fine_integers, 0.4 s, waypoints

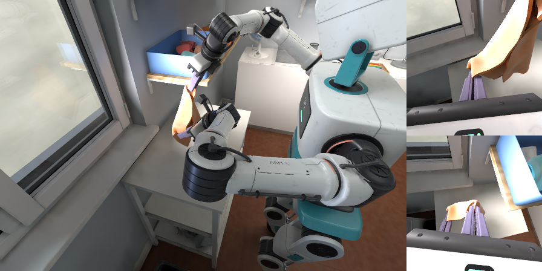R 535 -61 1179, 49 -20 -85, -30 -95 5, 4. L 552 36 1012, 74 -16 -65, -22 -98 -1, 3. Base. Camera 254 578 1545, 27 -70 -66, -94 -34 -2
53523,-6084,117927,28736,-4139,8029,406,55192,3566,101152,27587,-3085,12737,313,0,0,0

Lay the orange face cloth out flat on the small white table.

53832,-6069,117474,28690,-47,8357,0,55188,4966,102486,26921,-4966,12123,5,-1,0,4
